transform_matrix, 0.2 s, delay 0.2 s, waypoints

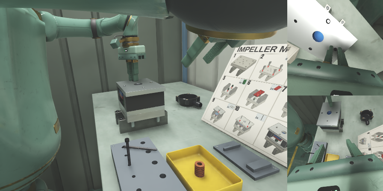R 510 -117 248, -23 67 -71, 95 32 0, 70. L 417 179 169, 0 0 -100, -44 90 0, 15. Base. Camera 265 -479 287, 26 92 -27, 95 -29 -7
right matrix: -0.223 0.948 -0.229 0.510 0.671 0.319 0.669 -0.117 0.707 -0.005 -0.707 0.248; gripper: 0.070
left matrix: -0.900 -0.436 0.000 0.417 -0.436 0.900 -0.004 0.179 0.002 -0.004 -1.000 0.169; gripper: 0.015
base: 0.000 0.000 0.000

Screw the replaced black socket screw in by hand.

right matrix: -0.225 0.947 -0.229 0.509 0.671 0.320 0.669 -0.117 0.707 -0.003 -0.707 0.248
left matrix: -0.272 -0.962 -0.001 0.416 -0.962 0.272 0.002 0.179 -0.001 0.001 -1.000 0.170
